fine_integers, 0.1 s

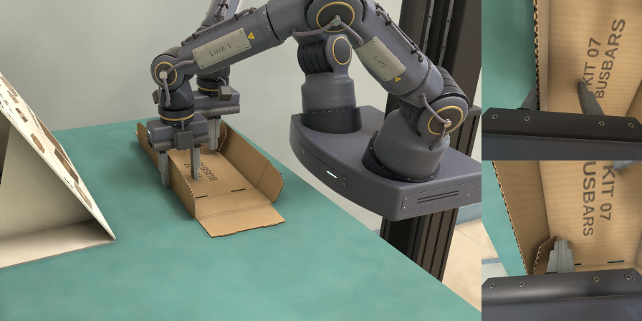R 421 -66 907, 0 0 -100, 100 2 0, 0. L 529 42 894, -4 0 -100, -100 0 4, 51. Base. Camera 822 981 1380, -37 -83 -42, -92 40 4
42083,-6645,90709,-22023,-22385,17,0,52942,4164,89352,22042,-21943,-468,5075,0,0,0

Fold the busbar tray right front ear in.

43097,-7785,92474,-21999,-22367,-4,0,52763,4157,88686,22023,-21971,-469,5014,0,1,0
